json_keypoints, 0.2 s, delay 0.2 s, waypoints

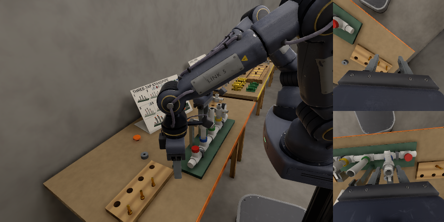R 442 72 216, -2 0 -100, 17 99 0, 44. L 440 421 241, 0 0 -100, -36 93 0, 55. Base. Camera 281 785 628, 39 -80 -45, -91 -40 -9
{"right": {"points": [444.3, 72.5, 336.1, 436.9, 40.7, 216.3, 447.8, 104.0, 216.0]}, "left": {"points": [440.1, 421.7, 360.7, 426.9, 456.6, 240.6, 454.1, 386.2, 240.9]}, "base": [0.0, 0.0, 0.000]}

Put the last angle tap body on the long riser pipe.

{"right": {"points": [446.9, 40.8, 386.1, 439.0, 5.2, 266.2, 451.3, 76.5, 266.1]}, "left": {"points": [440.1, 421.4, 360.8, 426.9, 456.5, 240.7, 454.0, 386.1, 240.9]}, "base": [0.0, -0.7, 0.000]}
